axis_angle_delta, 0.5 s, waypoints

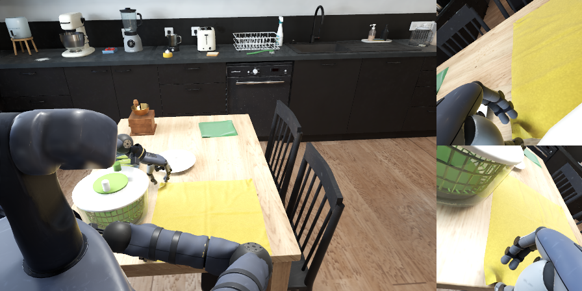R 302 213 785, 6 3 -100, 91 40 7, 25, tips 15 27 125, 23 67 126, 6 67 126, -10 40 66, -22 39 60. L 555 473 787, 5 -1 -100, -91 40 -5, 26, tips 15 -26 125, 23 -67 126, 6 -68 125, -10 -40 66, -21 -40 59. Camera -8 -354 1488, 65 58 -49, 66 -75 -1

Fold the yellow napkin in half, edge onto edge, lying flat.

right position: 0.1 0.0 -1.1; rotation: 0.36 -0.47 -0.80 0.1; gripper: 2.6; thumb: 0.0 -0.1 0.0; index: 0.0 0.0 0.0; middle: 0.0 0.0 0.0; ring: 0.0 0.0 0.0; little: 0.0 0.0 0.0
left position: -0.1 0.1 -1.1; rotation: -0.02 0.37 0.93 2.6; gripper: 2.6; thumb: 0.0 0.0 -0.1; index: 0.0 0.0 0.0; middle: 0.0 0.0 0.0; ring: 0.0 0.0 -0.1; little: 0.0 0.0 0.0
